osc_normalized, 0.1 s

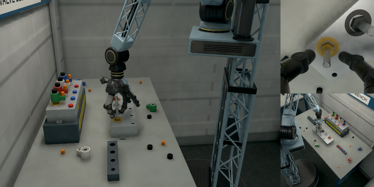R 479 364 104, 1 3 -100, -43 -90 -3, 42, tips 0 -34 175, 30 122 160, 0 32 178, -30 118 162. Base. Camera 123 1445 684, 20 -90 -39, -97 -23 1

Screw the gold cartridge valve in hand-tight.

[-0.001, 0.001, -0.033, 0.000, 0.000, 0.000, 0.42, 0.000, 0.000, 0.000, 0.000, 0.006, -0.005, 0.000, 0.000, 0.000, 0.000, 0.000, 0.000, 0.000, 0.000, 0.000]
